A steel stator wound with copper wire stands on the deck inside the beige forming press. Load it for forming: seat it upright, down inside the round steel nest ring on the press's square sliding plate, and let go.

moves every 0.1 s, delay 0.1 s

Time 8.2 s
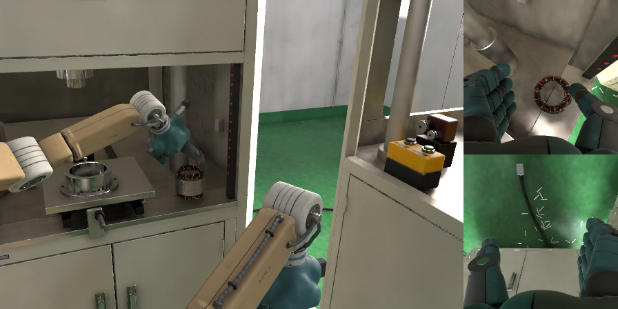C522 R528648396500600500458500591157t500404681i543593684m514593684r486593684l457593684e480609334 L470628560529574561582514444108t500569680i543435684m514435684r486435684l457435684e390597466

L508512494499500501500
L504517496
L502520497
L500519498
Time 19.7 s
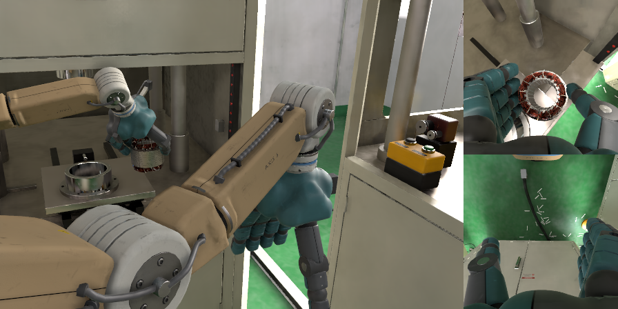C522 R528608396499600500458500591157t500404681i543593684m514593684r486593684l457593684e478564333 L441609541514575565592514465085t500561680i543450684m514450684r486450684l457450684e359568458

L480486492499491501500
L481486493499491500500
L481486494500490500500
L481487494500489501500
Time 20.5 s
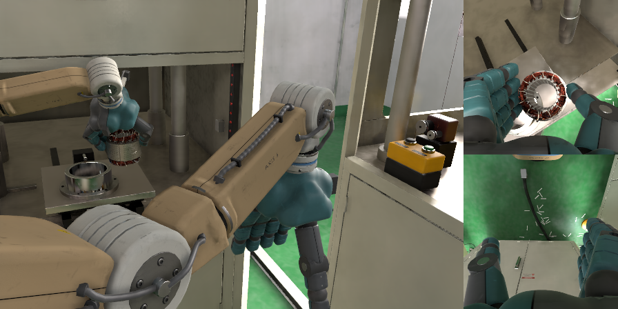C522 R528608396500600500458500591157t500404681i543593684m514593684r486593684l457593684e478564333 L427603537494575566599514493085t500561680i543450684m514450684r486450684l457450684e355564460

L481492493500487500500
L481493493500487500500
L481493493500487500500
L482494493500487501500
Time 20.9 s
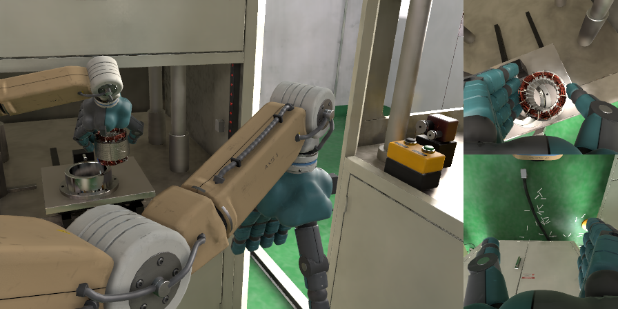C522 R528608396500600500458500591157t500404681i543593684m514593684r486593684l457593684e478564333 L418603535480575563598513515085t500561680i543450684m514450684r486450684l457450684e355564460

L482495493500488501500
L483496493500490500500
L483496493500491500500
L484496493500491500500
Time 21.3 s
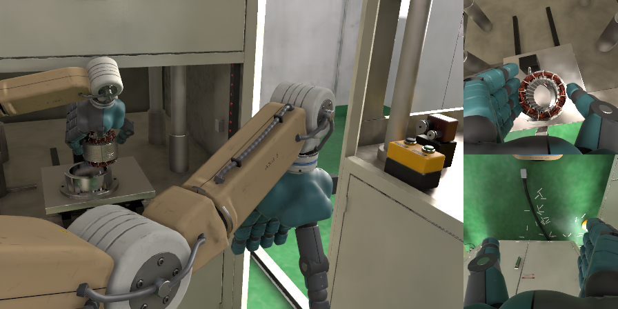C522 R528608396500600500458500591157t500404681i543593684m514593684r486593684l457593684e478564333 L410604533470575559594514531085t500561680i543450684m514450684r486450684l457450684e355564460

L486497493500493500500
L488497494500494500500
L490496494500495500500
L492495495500496500500
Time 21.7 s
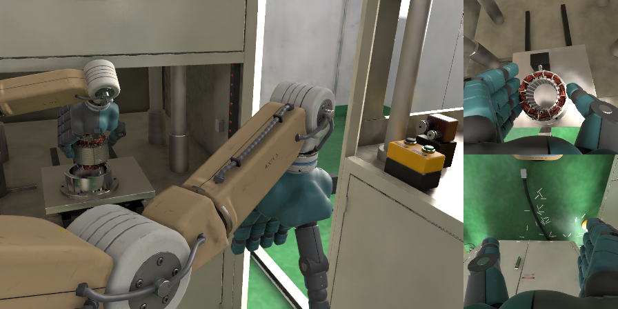C522 R528608396500600500458500591157t500404681i543593684m514593684r486593684l457593684e478564333 L405605532464575556591514540085t500561680i543450684m514450684r486450684l457450684e353564459

L494494496500497500500
L496494497
hold
hold
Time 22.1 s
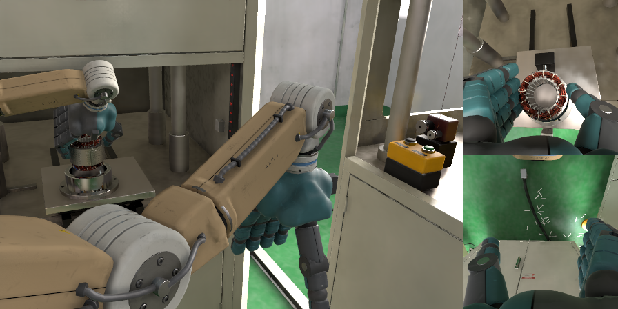C522 R528607396500600500458500591157t500404681i543593684m514593684r486593684l457593684e478564333 L403606531463575555590514542085t500561680i543450684m514450684r486450684l457450684e353563459

L500493497
L500493496
hold
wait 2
L500494497
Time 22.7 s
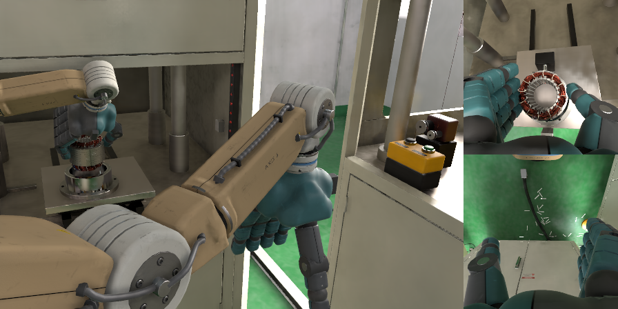C522 R528607396500600500458500591157t500404681i543593684m514593684r486593684l457593684e478564333 L403606531463575555590514542085t500561680i543450684m514450684r486450684l457450684e353564459

L501495496
L501498495
L500500495
L500503497
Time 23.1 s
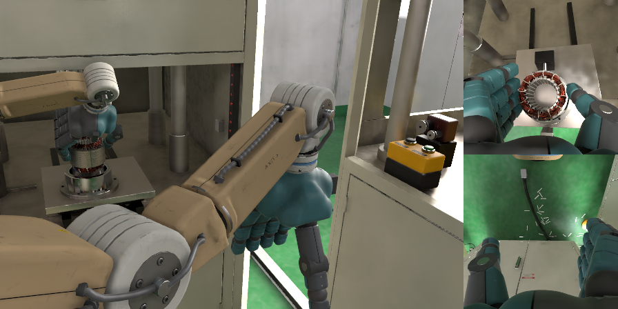C522 R528608396500600500458500591157t500404681i543593684m514593684r486593684l457593684e478564333 L403608530463575555590514542085t500561680i543450684m514450684r486450684l457450684e353565459

L500506498
L500508497
L499507497
L500505497500500499500
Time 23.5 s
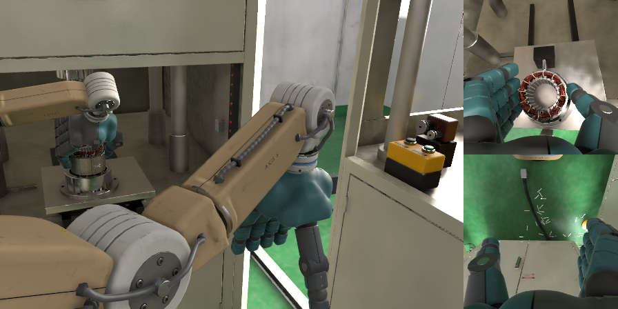C522 R528608396500600500458500591157t500404681i543593684m514593684r486593684l457593684e478564333 L403614530462575554590514542085t500561680i543450684m514450684r486450684l457450684e354569457

L500503497
L500500497
L500499497
L500498497
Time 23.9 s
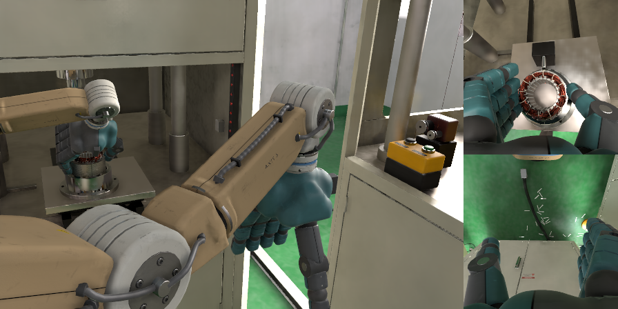C522 R528607396500600500458500591157t500404681i543593684m514593684r486593684l457593684e478564333 L403617530463575554590514542085t500561680i543450684m514450684r486450684l457450684e354571456

L500497497
L500495497
hold
hold
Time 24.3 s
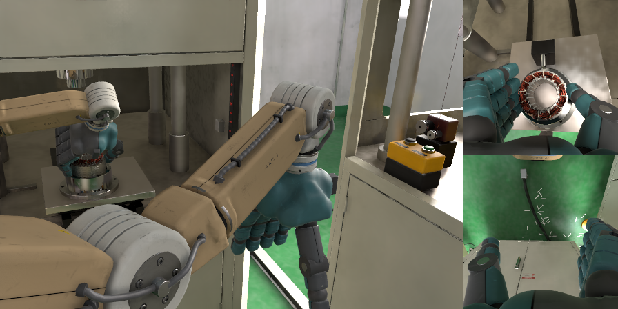C522 R528608396500600500458500591157t500404681i543593684m514593684r486593684l457593684e478564333 L403618530463575554590514542085t500561680i543450684m514450684r486450684l457450684e354572455

L500495498499500500500
L500495499498500500500
L501496499497500500500
L501496499496500501500
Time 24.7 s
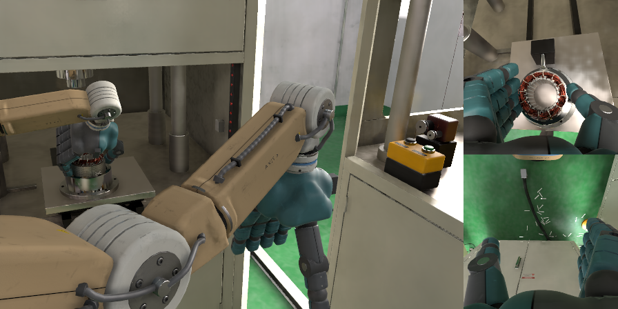C522 R528607396500600500458500591157t500404681i543593684m514593684r486593684l457593684e478564333 L404619531462577552589517542085t500561680i543450684m514450684r486450684l457450684e356572456

L501497499496500501500
L501496499496500501500
L500496499496500501500
L500496499497500501500
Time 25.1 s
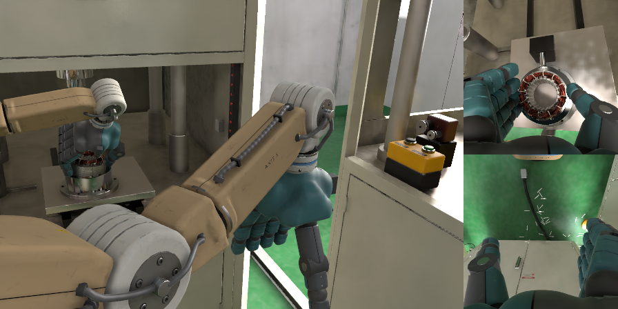C522 R528607396500600500458500591157t500404681i543593684m514593684r486593684l457593684e478564333 L404619531460579546589522540085t500560680i543450684m514450684r486450684l457450684e360572457

L500496499498500501500
L500497499
hold
hold
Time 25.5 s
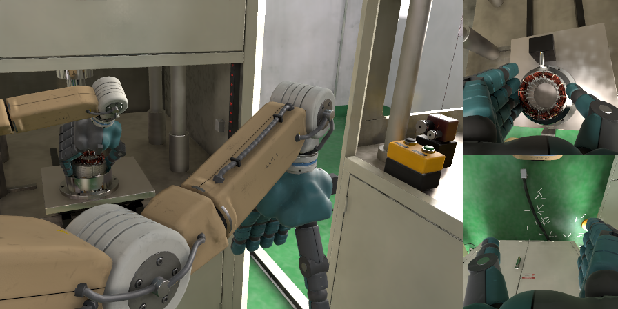C522 R528607396500600500458500591157t500404681i543593684m514593684r486593684l457593684e478563333 L404619531460580545589523540085t500560680i543450684m514450684r486450684l457450684e360571457

L499501499t500483499i500508499m500508499r500508499l500508499
Lt500494500i500503500m500503500r500503500l500503500
L498500499t500501500i500499500m500499500r500499500l500499500
Lt500502500i500499500m500499500r500499500l500499500
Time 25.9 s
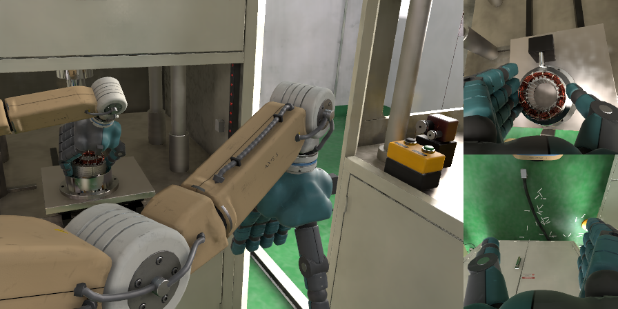C522 R528607396500600500458500591157t500404681i543593684m514593684r486593684l457593684e478563333 L404619532460580546589522540086t500560680i543448684m514448684r486448684l457448684e360571457

Lt500503500i500499500m500499500r500499500l500499500
Lt500504500i500498500m500498500r500498500l500498500
Lt500507500i500494500m500494500r500493500l500494500
Lt500514501i500487500m500487500r500485500l500487500
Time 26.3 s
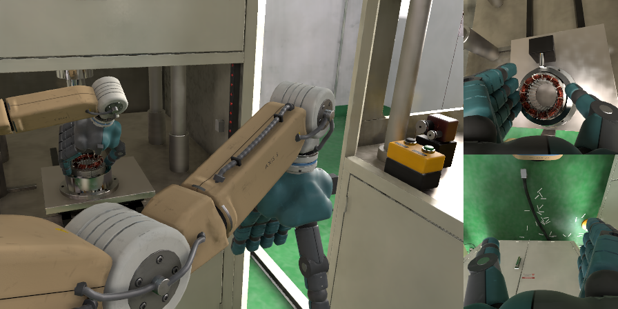C522 R528608396500600500458500591157t500404681i543593684m514593684r486593684l457593684e478563333 L404619532460579545589523540091t500562680i543445684m514445684r486445684l457445684e361571457

Lt500519500i500486500m500486500r500481499l500486500
Lt500519499r500488499
R499498498 Lt500515499
Lt500505500r500498500
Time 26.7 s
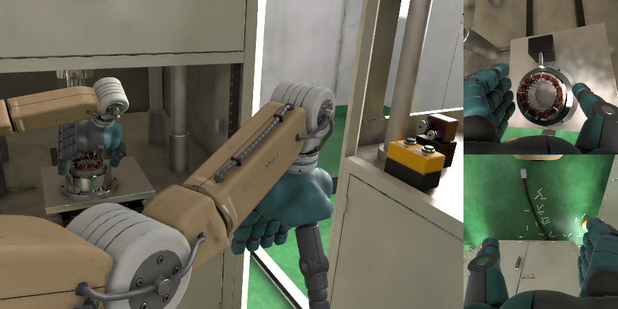C522 R528608396500600500458500591157t500404681i543593684m514593684r486593684l457593684e478563333 L404620532459580545589523540122t500579680i543432684m514432684r486432684l457432684e361572457

Lt500496501i500499500m500499500l500499500
Lt500491501
hold
Lt500494500
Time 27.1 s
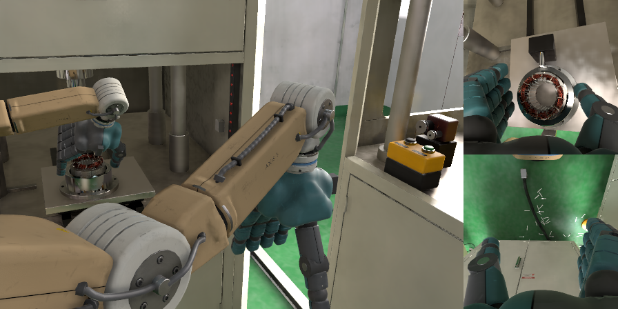C522 R528608396500600500458500591157t500404681i543593684m514593684r486593684l457593684e478563333 L404620532459580545589524540119t500576681i543431684m514431684r486431684l457431684e361572457

Lt500496500
Lt500496500
Lt500496500
Lt500496500
L499497497t500496500
L500494495499501500500
L502491492499502500500t500496500
L507488486498504500500
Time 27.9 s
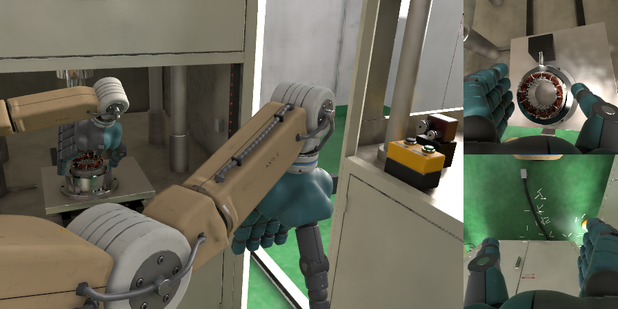C522 R528608396500600500458500591157t500404681i543593684m514593684r486593684l457593684e478563333 L404619531459580544589524539115t500572680i543431684m514431684r486431684l457431684e360571457

L512486480498506499500t500499501
L516486474498509498500t500501501
L520488469498511497500
L524490463498513496500t500502500
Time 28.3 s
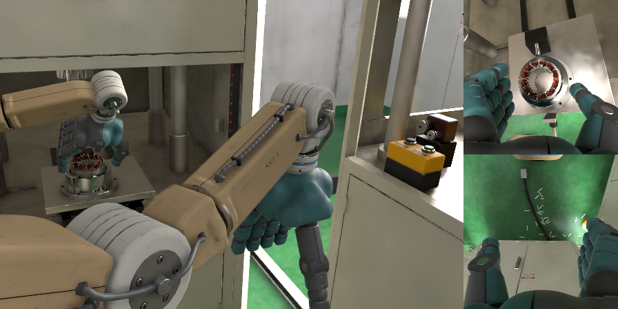C522 R528608396500600500458500591157t500404681i543593684m514593684r486593684l457593684e478563333 L411614521466582547593523528114t500571681i543431684m514431684r486431684l457431684e357571457

L526493458498515496500
L524494456499516495500
L522494456499516495500
L517495459499514495500
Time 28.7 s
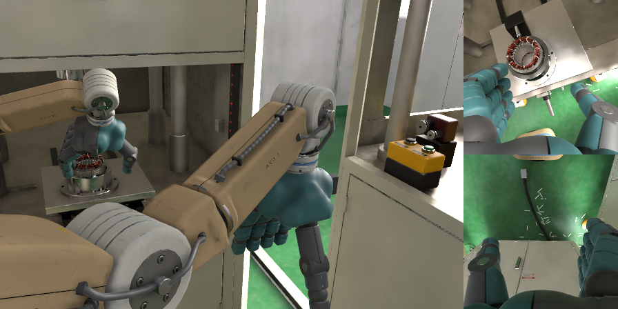C522 R528608396499600500458500591157t500404681i543593684m514593684r486593684l457593684e478563333 L422612504483584552598517505115t500572681i543431684m514431684r486431684l457431684e353574454

L513496463500511495500
L508496469500508495500
L504495475500506495500
L502496482500503497500
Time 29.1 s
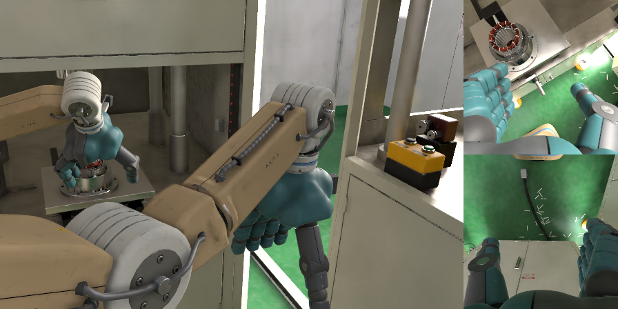C522 R528607396500600500458500591157t500404681i543593684m514593684r486593684l457593684e478563333 L427610489497584554599510490116t500572681i543431684m514431684r486431684l457431684e348576451

L501497489500502498500
L501497494
hold
L499498499
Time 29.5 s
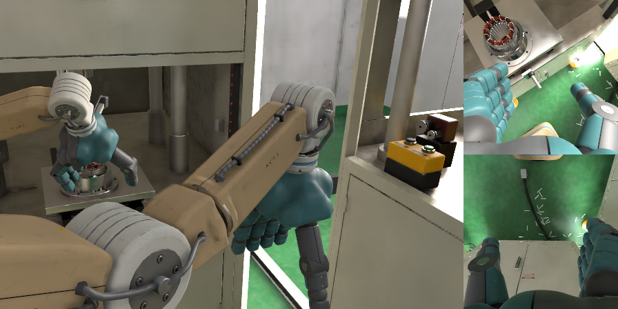C522 R528607396500600500458500591157t500404681i543593684m514593684r486593684l457593684e478563333 L428610485501584554599507487116t500572681i543431684m514431684r486431684l457431684e348577450

hold
hold
hold
hold
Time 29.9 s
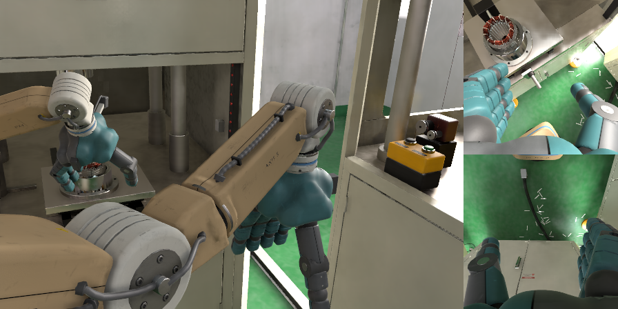C522 R528607396500600500458500591157t500404681i543593684m514593684r486593684l457593684e478563333 L428610485501584554599507487116t500572681i543431684m514431684r486431684l457431684e348577450

hold
hold
hold
hold
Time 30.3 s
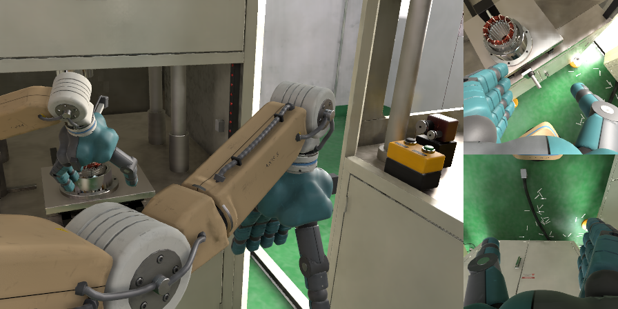C522 R528607396500600500458500591157t500404681i543593684m514593684r486593684l457593684e478563333 L428610485501584554599507487116t500572681i543431684m514431684r486431684l457431684e348577450

hold
hold
hold
hold
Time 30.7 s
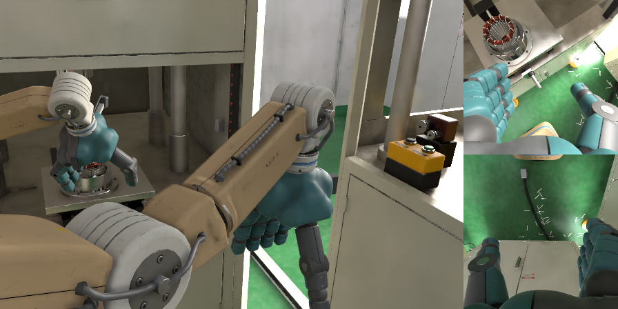C522 R528607396500600500458500591157t500404681i543593684m514593684r486593684l457593684e478563333 L428610485501584554599507487116t500572681i543431684m514431684r486431684l457431684e348577450

done
